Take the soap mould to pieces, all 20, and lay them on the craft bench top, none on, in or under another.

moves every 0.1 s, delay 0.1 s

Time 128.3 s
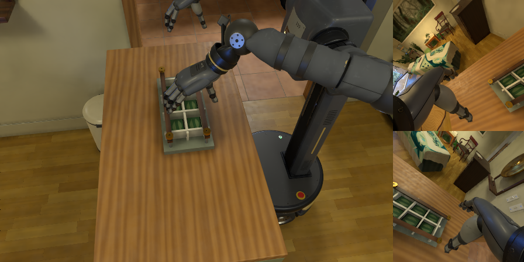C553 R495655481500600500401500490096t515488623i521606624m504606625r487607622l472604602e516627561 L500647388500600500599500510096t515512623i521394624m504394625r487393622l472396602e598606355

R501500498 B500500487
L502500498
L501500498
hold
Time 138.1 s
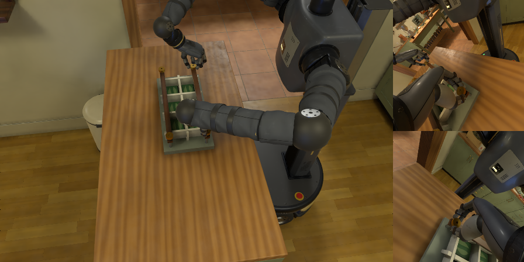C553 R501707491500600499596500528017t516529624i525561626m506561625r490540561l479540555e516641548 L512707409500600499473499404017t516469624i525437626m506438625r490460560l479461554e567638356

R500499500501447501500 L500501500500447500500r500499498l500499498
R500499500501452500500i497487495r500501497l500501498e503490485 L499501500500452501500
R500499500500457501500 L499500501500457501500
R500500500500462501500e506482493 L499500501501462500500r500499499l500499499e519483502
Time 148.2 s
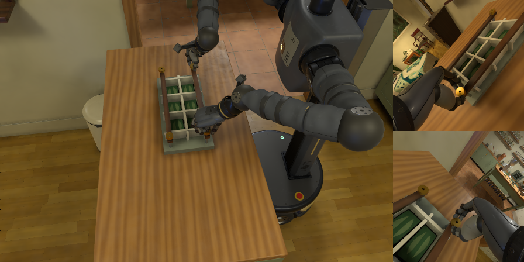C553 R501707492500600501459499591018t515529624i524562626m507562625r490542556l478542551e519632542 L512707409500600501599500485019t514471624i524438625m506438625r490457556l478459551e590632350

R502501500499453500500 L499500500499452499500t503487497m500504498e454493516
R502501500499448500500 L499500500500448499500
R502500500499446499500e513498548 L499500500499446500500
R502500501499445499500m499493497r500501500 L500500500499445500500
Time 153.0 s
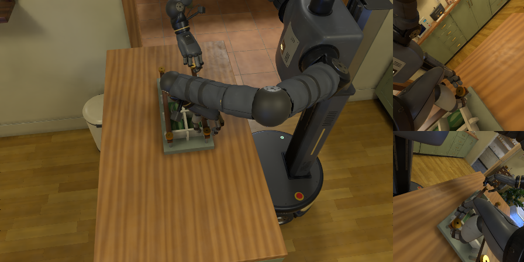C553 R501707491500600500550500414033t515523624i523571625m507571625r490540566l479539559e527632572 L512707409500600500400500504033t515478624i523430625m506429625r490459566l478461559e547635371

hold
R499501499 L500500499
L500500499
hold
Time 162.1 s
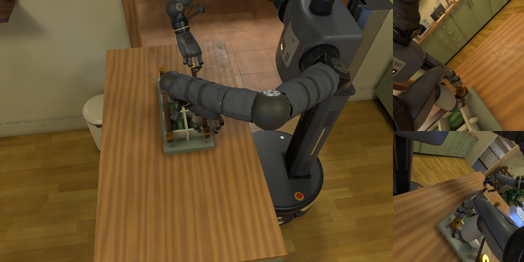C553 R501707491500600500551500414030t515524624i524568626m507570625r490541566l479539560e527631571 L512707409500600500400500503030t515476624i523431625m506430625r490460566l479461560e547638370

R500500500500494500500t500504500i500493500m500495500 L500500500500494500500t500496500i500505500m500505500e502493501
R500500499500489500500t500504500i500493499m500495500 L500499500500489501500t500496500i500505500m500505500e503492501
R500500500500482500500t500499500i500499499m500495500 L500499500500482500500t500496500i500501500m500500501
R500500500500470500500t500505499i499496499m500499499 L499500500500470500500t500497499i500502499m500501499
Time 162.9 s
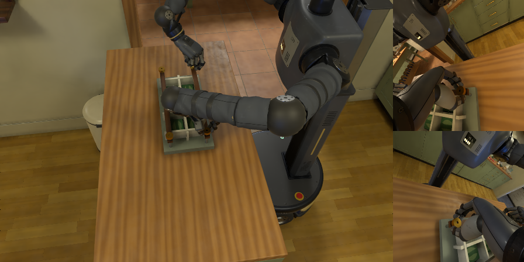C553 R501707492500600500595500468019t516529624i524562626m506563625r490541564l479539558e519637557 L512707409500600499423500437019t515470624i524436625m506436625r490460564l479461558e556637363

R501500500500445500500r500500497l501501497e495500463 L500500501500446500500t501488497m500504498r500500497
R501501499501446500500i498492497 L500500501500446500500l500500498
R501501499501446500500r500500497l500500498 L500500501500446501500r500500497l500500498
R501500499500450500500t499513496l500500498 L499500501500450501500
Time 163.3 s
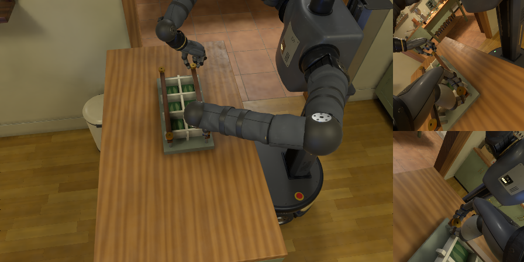C553 R501707492500600500587500549018t516528624i524561626m506563625r490541561l479540555e516638541 L512707409500600499495499400018t515470624i524437626m506438624r491460561l479461555e575639352

R501500499500456501500e504490489 L499500501501456500500m500503499r500499497l500499498
R501500500500460501500r500501498l500501498 L499501501500460500500
R502500500500464500500 L499501501500464500500e515487501
R501500500500468500500 L499500501500469501500r499499499l500499499
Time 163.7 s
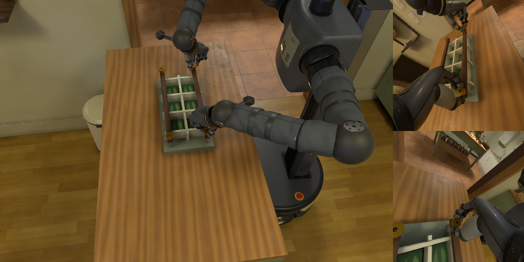C553 R501707492500600500535500594018t517529624i524562626m506562625r490541558l479540553e518635537 L512707409501600500561500421018t515471624i524438625m506438624r491459558l479460553e589639348

R501500500500470500500t498512497r500501498l500501499 L499500500499471500500
R502500500500471500500 L499501500499471500500e497473512
R502500500500471500500 L500501501499471500500t504486496r500499499l500499499e496495503
R502500500500470500500 L500501500499470500500e493512496
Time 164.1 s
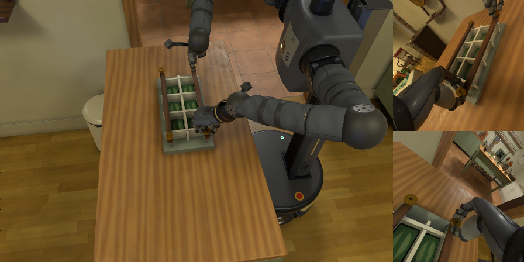C553 R500707492500600500489500599018t516529624i524562626m506563625r490542556l478542551e519632538 L512707409500600500590500456018t513472624i524439625m506438624r490458557l478459552e591629351

R502500500499469500500 L499501500499468500500e486513497
R501500501499464500500 L499500500499463500500e476508502
R501500501499455500500 L499500500499455500500e463498510
R501500501499449500500e509492536 L499500500499449500500e450481524
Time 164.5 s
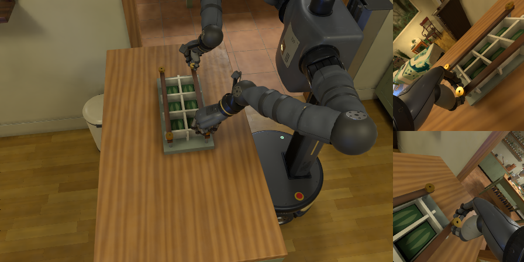C553 R500707491500600500443500582018t516529624i524562626m506563625r490542556l478542551e520629544 L512707409500600501600500504018t513471624i524438625m506437624r490458556l478458551e586634351

R501501501500446500500 L498500501499446500500
R501501501500445500500 L498500501499446499500e445478540
R501501501499445499500 L498500501499445499500t505486496i498506498r500499500
R501501501499447499500e519511554 L498501500499446499500
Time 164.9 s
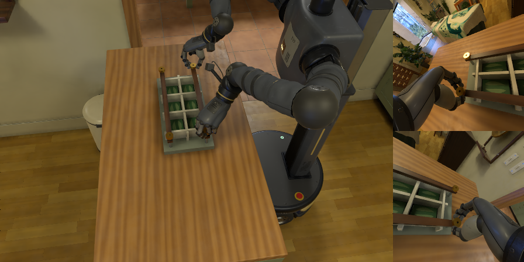C553 R500707491500600501401500516018t515529624i524562626m506563625r490542556l478542551e524628562 L512707409500600501567499575018t514471624i524438625m506437624r490458556l478458551e565625363

R502501502499449500500 L498500501498450499500
R501501501499456500500e518504534 L499500501499457499500e475501522
R501501501499475500500 L499500500499474499500
R501500501499492500500
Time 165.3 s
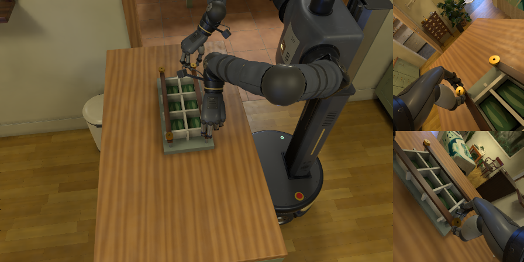C553 R501707491500600501417500444018t515529624i524562626m506563625r490542556l478542551e532631580 L512707410499600501498499600018t515470624i523437625m506437625r490457556l478458551e551623376

hold
hold
R500501501499502499500t499508498i499493498m500497499r500501500 L498500500500502499500t503491498i499505499m500502500
R500501501499506499500t500502500i500498500m500499500r500501500 L498500500500506499500t501497500i500501500m500501500
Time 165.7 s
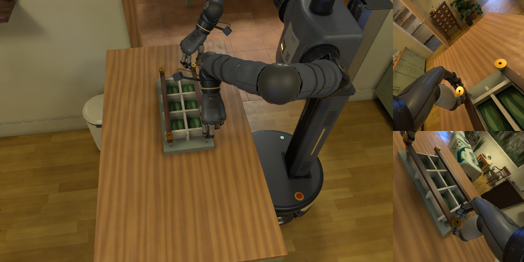C553 R501707491499600501421500439018t515529624i524562626m506563625r490542556l478542551e533631582 L512707409499600500490500600018t515470624i523437625m506437624r490457556l478458551e550623377

R501501501500516499500t500499500i500501500m500501500r500499500 L499500500500517499500t500501500i500499500m500499500
R501501501500528500500t500498500i500502500m500502500r500499500e492492480 L498500500499528500500t500502500i500498500m500498500
R501501500500541500500t500496500i499503500m500503500 L499500500499540500500t500503500i500497500m500497500
R501500500500550500500t500495500i499504500m500504500 L500500500500550499500t500504500i500494500m500496500e530508470
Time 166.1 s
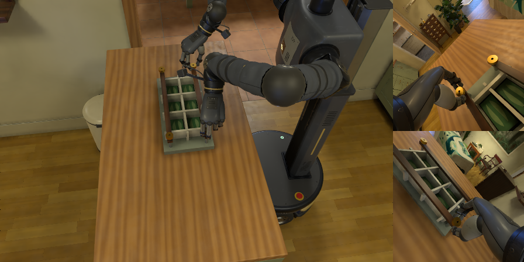C553 R501707492500600500408500460022t515528624i525565626m506565625r490542556l478542551e531630577 L512707409500600500515500599022t515472624i523436626m506435625r490457556l478458551e553622374

R501500499500553500500i499507499m500505500r500498503l500500503e484488447 L501500500500553500500t500505500m500495500r500500503l500501501
R501500498500554500500i500505499r500499506l500499504 L501500499500553500500t500503500i500496500r500501504l501502505
R501499498501553500500r500499504l501498506 L501500500500553500500r500502507l500502504
R501500499501551500500r500500503 L500500500500552501500l501501506e553529467
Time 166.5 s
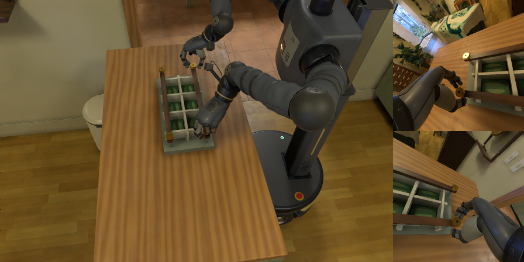C553 R501707492500600499404500527031t515524624i524570626m506569625r490540558l478541553e524626556 L512707410500600500574500567031t515477624i523430626m506431625r490457558l478459552e569628359

R500500500500546500500i500499500r500501504l500500502 L500500500500546501500r500500503l500501504e545516480
R500501500500540499500r500500504l500500502 L500500500500540500500r500500502l500501504e533509489
R500501501500537499500r500500502 L500500501500537500500r500500502l500500502
R500501501500535500500r500500502 L499500500500535500500
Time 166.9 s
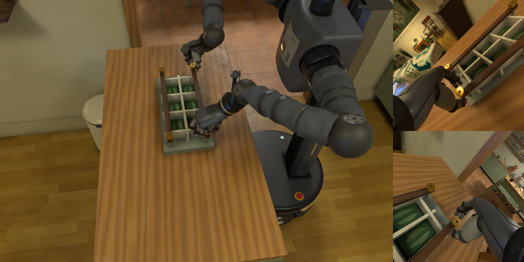C553 R501707491500600500454500589032t515523624i524571625m506571625r490541564l478540558e520629542 L512707409500600499600500492033t515477624i523429626m506429625r490459564l478461559e588636349

R500501499500533500500e497505488 L499500499500534500500r500501501e508506497
R500501499500532500500l500499501 L500500499500533500500r500501501
R500500501500533500500 L500500499500533500500
R500500501500534500500 L500500500500534500500
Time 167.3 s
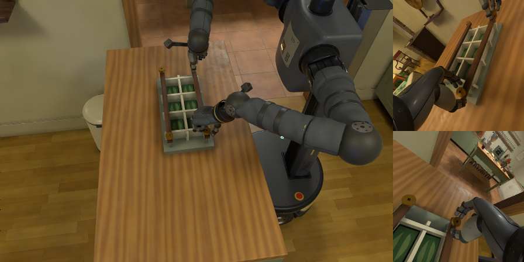C553 R501707491499600500505500600032t515523624i524571625m506571625r490540566l478539559e519632536 L512707409500600499582500443033t515477624i523429626m506429625r490460566l479461560e592640347

R500500500500534499500 L500500500500535500500
R500500500500537500500 L500500500500539500500
R500500501500543500500 L500500500501543500500
R499500501499547500500e498505513 L500499501501547500500
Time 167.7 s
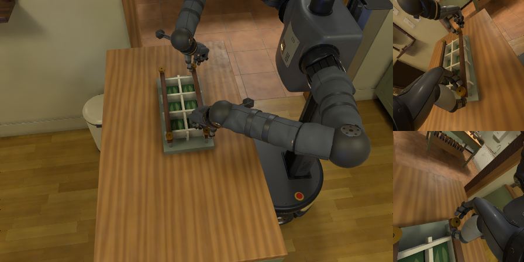C553 R501707491500600501556500583032t515523624i524571625m506571625r490541566l478539560e517636536 L512707409500600499540499408033t515477624i523429626m506429625r490460566l479461560e586642348

R499500501499550500500 L500499502500551500500
R500499501499552500500 L500500502500554500500
R500500501500553500500 L500500501500554500500
R500500501500554500500e508494538 L500500500500554500500
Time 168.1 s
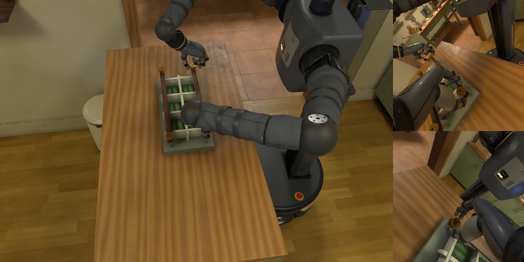C553 R501707491500600500598500521032t515523624i524571625m506571625r490541566l478539560e517638545 L512707409500600500465500406033t515477624i523429626m506429625r490460566l479461560e568639355

R500499501499554501500 L501500500499554500500
R500499501499554501500 L501500499499554500500
R501500501499554500500 L500500499499554500500e474490527
R501500501499545500500 L499500499499545500500e481486525
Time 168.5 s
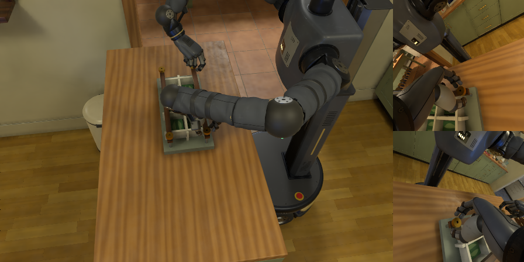C553 R501707491500600501581501442032t515523624i524571625m506571625r490541566l478539560e522634562 L512707409500600501407500462033t515477624i523429626m506429625r490460566l479461560e552637366

R501499500499524501500 L499500499499524501500
R501499499 L500500499499507501500
hold
L500500498
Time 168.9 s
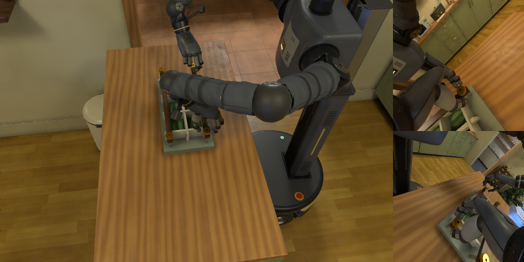C553 R501707492500600500550500413032t515523624i524571625m506571625r490541566l478539560e527630571 L512707410500600501400500504033t515477624i523429626m506429625r490460566l479461560e547634372

hold
Rt500503500i500498500m500498500 Lt500498500i500504500m501502500
R501500501500499500500t500505500i500495500m500495500 Lt500495500i500506500m501504500
R500500500500498500500 L500501500500498500500i500506500m500504500
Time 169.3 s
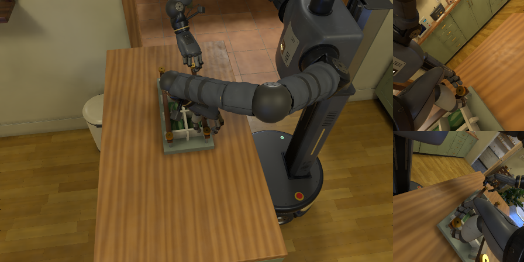C553 R501707492500600500550500414031t515524624i524570625m506570625r490541566l478539560e527631571 L512707409500600500400500503032t515477624i523430626m506430625r490460566l479461560e547634372

R500500499500495500500t500504500i500495500m500495500 L500501500500495500500t500496500i500506499m500505500
R500500500500493500500t500504500i500495500m500495500 L500501500500493500500t500496500i500502499m500505500
R500500500500488500500t500499500i500495500m500495500 L500500500500488500500t500496500m500505500
R500500499500481500500t500499500i500495500m501500500 L500499500500481500500t500496500m500499500
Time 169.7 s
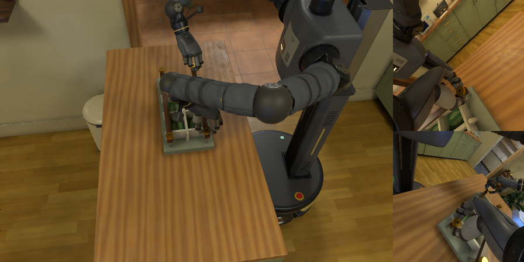C553 R501707492500600500556500417021t515528625i524564625m506564626r490541566l478539560e526632570 L512707409500600500400500497021t515472624i524435625m506435625r490460566l479461560e548634372

R500500500501467500500t500504499i500499500m500498499 L500500500500467500500t500497499i500503500m500501499
R500500501501454500500t500511498i499498499m500497499r500500498l501501499e484509464 L500500499500454500500t501492498i499505499m500504498r500500497l500500498
R500500500500447500500t501514497i499495498m500493498r500500497l501500497 L501500499500448500500t502488496i499508498m499507497l501500497
R501500499500445500500t500513497i499493498m500492497l501500497 L501500499501446501500m499506498r500500497
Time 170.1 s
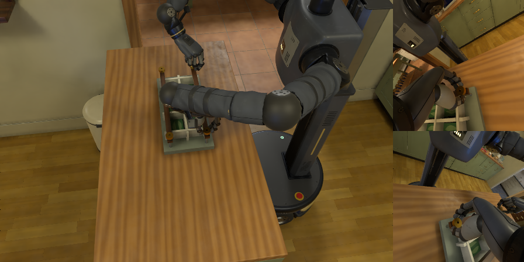C553 R501707492500600500588500453020t516528624i524562626m506564626r490541566l479539560e521635560 L512707409500600499413500450020t514470624i524435626m507436625r490460565l478461559e554635366

R501500499501446500500r500500497l501500497 L501499499501445501500t504488497i499508498r500500497l501499497
R501499500501446500500t499513496i499494498r500500497l501500497e496499463 L502499500500445500500r500500497
R501500500501445500500m500494497 L502500500500446500500r500500497l500500498e546503479
R501500500501445500500i499495498r500500497l500500498 L501500500500446501500r500500497l500500498
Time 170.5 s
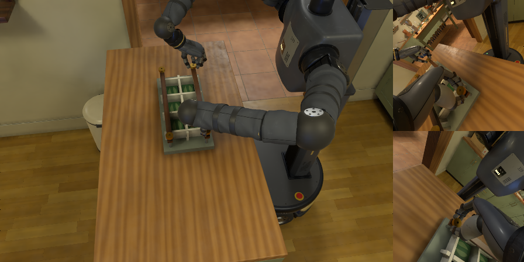C553 R501707492500600500597500524018t517529625i524561625m506563625r491540562l479539556e517638544 L512707409500600499469499405018t514470624i524436625m506438624r490460562l479460556e571637354

R502499499501449500500 L501500500500450501500
R502499499500454500500t498514496r499500497l500500498 L501499501501454501500r500499497l500499498e531489497
R501499500500460500500 L501499501500460501500
R501499500500469500500 L501500502500470501500
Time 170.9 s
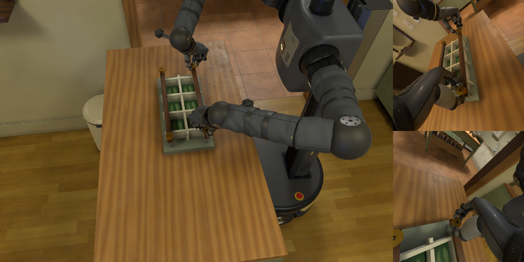C553 R501707492500600500544500590018t517529624i524562625m506562625r490540559l479539553e517635537 L512707409500600500553500415018t514470624i524436625m506439624r491460558l479460553e588635349

R502499500500477500500t497513496r500501499l500501499 L500500502500478500500m501502500r499499499l500499499
R502499500500481501500e504490501 L500500501499481500500
R502499500500481501500 L500500501499482500500
R502499500500481500500t497512497i498493498r500501499l500501499 L500500501499482501500t504486496r500498499l500500499e483442551
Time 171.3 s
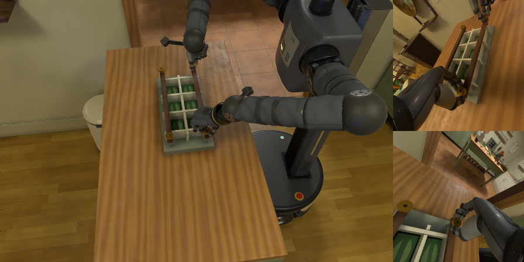C553 R500707491500600500506500600018t517530624i524562625m506563625r490541557l479540552e519632537 L512707409500600500582500442018t514471624i524437625m506439625r490458557l478458552e589620357

R502499500500484500500 L502500502499484500500e482451551
R501499501499488500500 L502500503500489499500e490477528
R502499501500490500500r500502499l500501500 L500500502500491500500e499499502
R502499500500491500500 L500500501500492501500t507486496
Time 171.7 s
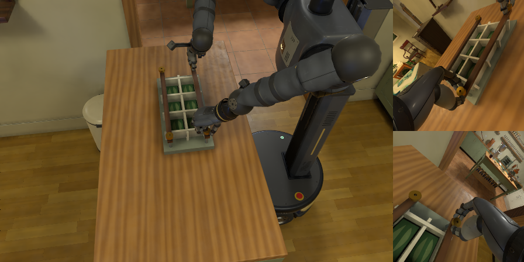C553 R500707491500600500482500598018t516529624i524562625m506563625r490542556l478541551e519630538 L512707409501600500593499463018t513471624i524438625m507439625r490457556l478458551e584602374

R502500501500492500500 L500500502500492501500
R502500501500492500500 L500500502499492500500
R502500501500491500500 L500500502499492500500
R502500501499491500500 L500500503499492500500
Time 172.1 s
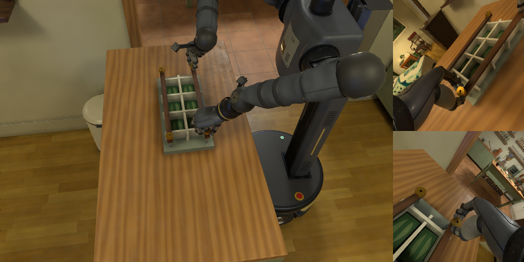C553 R501707491500600501469499595018t516530624i524563625m507563625r490543556l478542551e520630539 L512707409500600500597500476018t514471624i524438625m506439625r490457556l478458551e586608367

R502500501499491500500 L500500502500492500500
R502500501500491499500 L500500502500491500500
R502500500500491499500 L500500502499491500500
R502500501500491500500t496512496 L500500502499492500500
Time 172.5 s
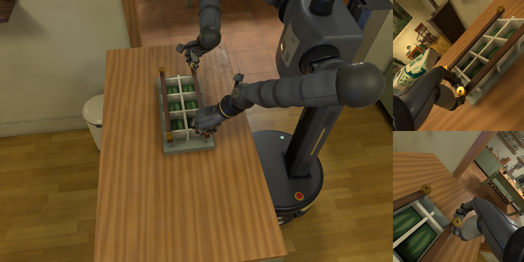C553 R501707491500600501457499590018t516530624i524563626m507563625r490543556l478542551e520629541 L512707409501600501599500489018t514472624i524438625m506439625r490457556l478458551e586611364

R502500501499490500500 L500500502500490501500
R502500501499475500500 L500500502500475501500
R502500501500458500500 L500500503499459500500e467502510
R501500502500449500500t498510497 L499500503499450500500e455508512
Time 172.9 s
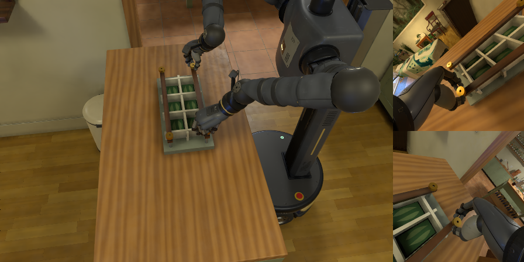C553 R501707491500600500437499577018t514530624i524563626m507564625r490543556l478542551e521628545 L512707409500600501599500513018t515472624i524438625m507439625r490457556l478458551e583613363

R501500502499446499500 L498500503499446500500e448518512
R501500502499445499500e515503554 L498500503499445500500t507485496e447524513
R501500502499445499500 L497500502499446500500e453516520
R501500502499447500500 L497500502499449500500
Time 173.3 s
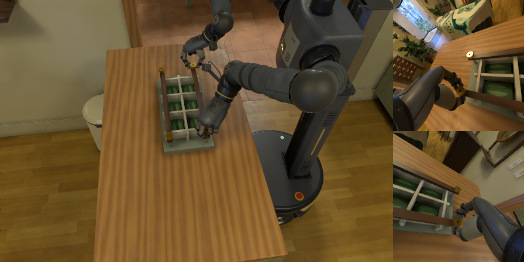C553 R501707491500600501400500508018t514530624i524562625m507564625r490543556l478542551e525628564 L513707409500600501559500581018t514471624i524437625m507439625r490457556l478458551e563620368

R501500502499450500500t500511497i499493498e520508541 L497500502499451500500
R501500501499463500500 L497500501500463500500
R501500501499483500500 L497501500500483500500
R501500501499495500500
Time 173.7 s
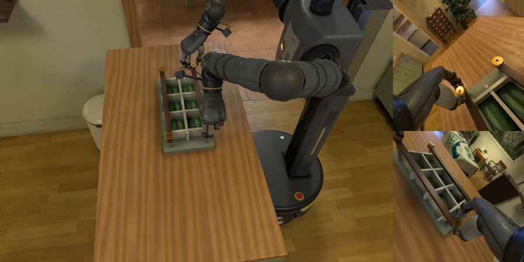C553 R501707491500600501419500442018t514530624i524563626m507564625r490543556l478542551e532631581 L513707409499600500494500600018t517470624i524437625m507437625r490457556l478458551e551621378

Re502497501 Lt504487496m499505498
hold
hold
R501500500500502499500t500506499i499496499m500496499 L498500500500503499500t502493498i499503499m500502499
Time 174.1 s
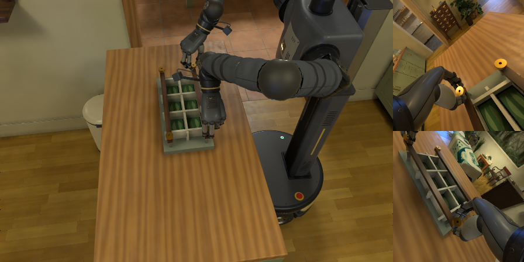C553 R501707491499600500421500438018t514530624i524563626m507564625r490543556l478542551e533630582 L512707409500600500490500599018t517470624i524437625m506437625r490457556l478458551e550621378

R501500500500506499500t501500500i500500501m500499500 L498500500500507499500t500500501i501500500m501500500
R501500500500517500500t500499500i500502500m500501500 L499500500499517500500t500502500i500499500m501498500
R501500500500528500500t500497500i500503500m500503500 L499500500499528501500t500503500i500497500m501497500e512501487
R500501500500540500500t500496500i500504499m500503499 L499500500500540500500t500503499i500496500m500496500
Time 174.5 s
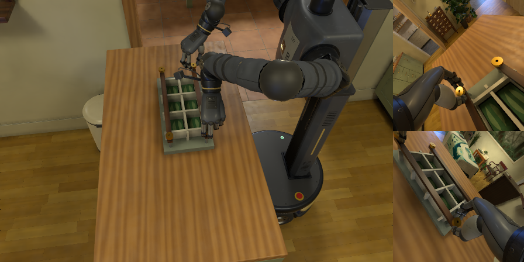C553 R501707491500600500414500449021t514529624i524564626m507565626r490543556l478542551e532630579 L512707409500600500503500600021t517472625i524436625m506436625r490457556l478458551e552620377

R500500500500550500500t500495500i500506499m500505499r500499502l500499501e483489454 L500500500500550500500t500505500i500494500m500494500r500501502l500501501
R500499499500553500500m500504500r500496503l500500503 L501500500500554500500t499504500r500504504l501503503
R501500498500554500500i499503500r500499505l500499503e487492446 L501500499500554500500m500497500r500501505l501502505
R501500499501553500500t501499500r500499503l501498506 L500499499500553500500t499501500r500501503
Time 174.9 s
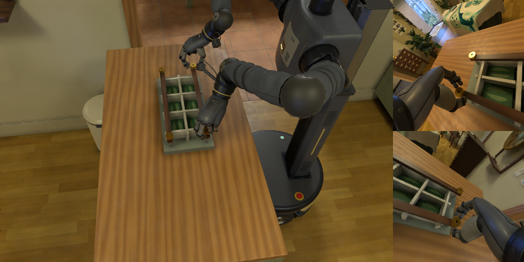C553 R501707492500600499401500517031t514524624i524570625m507570625r490542558l478541552e525626562 L512707410501600500567500574031t517476624i524430625m506429625r490458558l478460552e564623365

R500500500501551500500r499501505 L500499500500551501500t499500500r500499505l500500502e552528466
R500500500500547500500l500500503 L500499500500547501500l500500502e545521477
R500500501500542499500r500501503l500500502 L500500501500542500500
R499500501500538499500r500500502 L500500501501538500500r500500502l501500502
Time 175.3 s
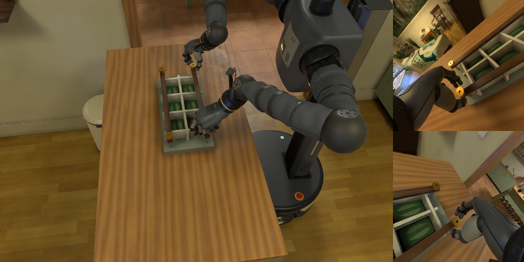C553 R501707491499600500442500581033t515523624i523571625m507571625r490541563l478539558e521626544 L512707409500600499600500506033t515477624i524429625m506429625r490459563l478461556e585634351

R499501500500535500500 L500500500501536500500
R500501499500534500500 L500500499500535500500r500501501l500500502
R501500500500534500500r500499501e498506490 L499499500500534500500r500501501
R500500501500534500500 L499499500500534500500
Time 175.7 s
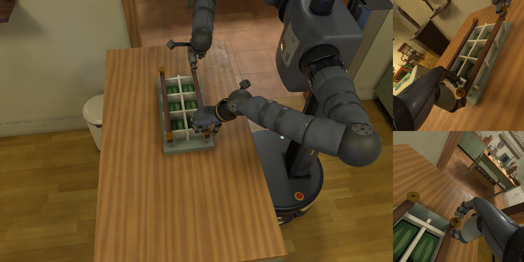C553 R501707491500600500494500600033t515523624i523571625m507571625r490541565l478539559e519631537 L512707409501600500588499452033t515477624i524429625m506429625r490459565l479461558e593641347

R500500501500534500500 L500500500500535501500
R500501501500534499500 L500500500500535500500
R500501500500538500500 L500500500500539500500
R499500500500543500500 L500500501500544500500
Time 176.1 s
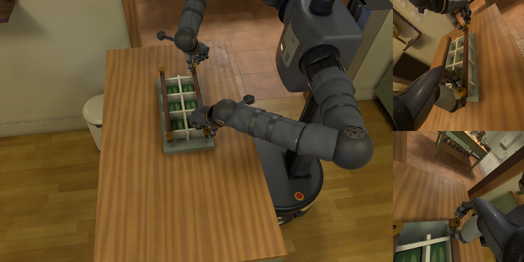C553 R501707492500600500546500589033t515523624i523571625m507571625r490540566l478539559e518634536 L512707409500600499552499414033t515477624i524429625m506429625r490460566l478461559e588643347

R500500500499547500500e498505514 L500500501500548500500
R500501501499551500500 L500499501501552500500
R500500501500553500500 L501499501501554500500
R499500501500554500500 L501500501500554500500
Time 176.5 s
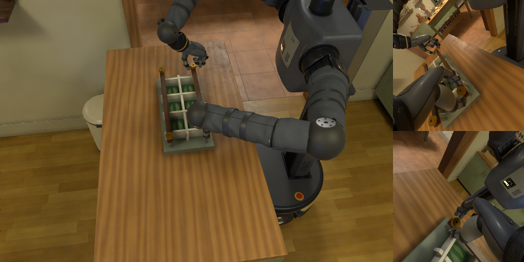C553 R501707491500600500589500546033t515523624i523571625m507571625r490540566l478539559e517637542 L512707409500600499492499400033t515477624i524429625m506429625r490460566l478461559e572640353

R500500501499554501500e508493539 L501500500499554500500
R501499501499553501500 L500500500499554500500
R501499501499553500500 L500500500499554500500e468491529
R501500500499554500500 L500501500499554500500e474487529
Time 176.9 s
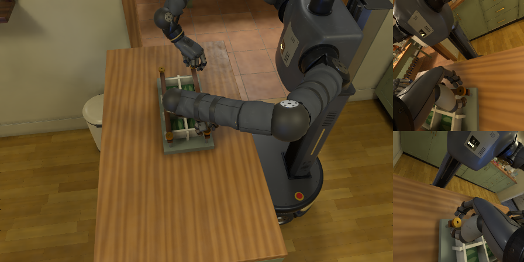C553 R501707491500600501590501456033t515523624i523571625m507571625r490540566l478539559e520634558 L512706409500600501415500447033t515477624i524429625m506429625r490460566l478461559e555638364

R501500500499542501500 L500501499499542500500
R501499500499519501500 L501500499499520500500
hold
hold
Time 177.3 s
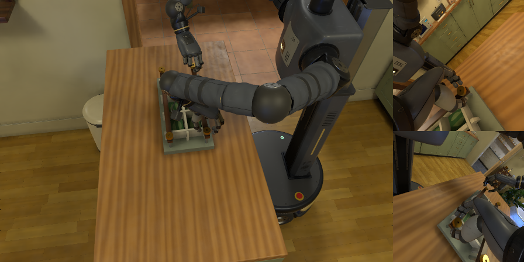C553 R501707492500600500550500414033t515523624i523571625m507571625r490540566l478539559e527630570 L512706410501600500400501504033t515477624i524429625m506429625r490460566l478461559e547634372

L499500499
R500500502500500500500
hold
hold
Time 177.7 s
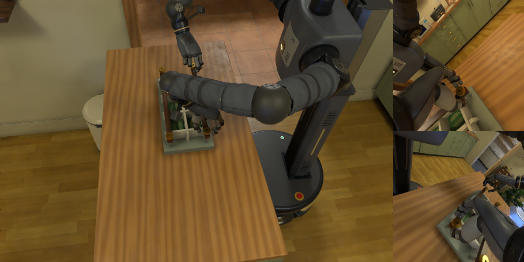C553 R501707491500600500550500414033t515523624i523571625m507571625r490540566l478539559e527630570 L512707409500600500400500504033t515477624i524429625m506429625r490460566l478461559e547634372

R500500499 L500500500
hold
hold
hold
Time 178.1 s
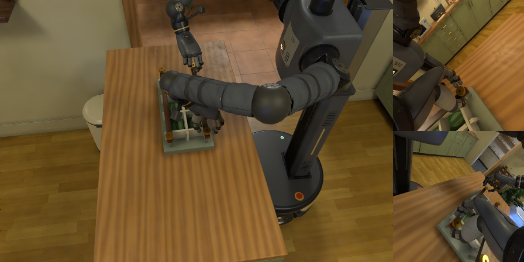C553 R501707491500600500550500414033t515523624i523571625m507571625r490540566l478539559e527630570 L512707409500600500400500504033t515477624i524429625m506429625r490460566l478461559e547634372

R501500500500499500500t500504500i500495500m500495500 L500500500500499501500t500496500i500505500m500505500
R501500500500497500500 L500500499500497501500
R500499500500495500500t500504500i500495500m500495500 L500500499500495500500t500496500i500505500m500505500
R499499500500492500500t500501500i500495500m500495500 L500500500500492500500t500496500i500505500m500505500
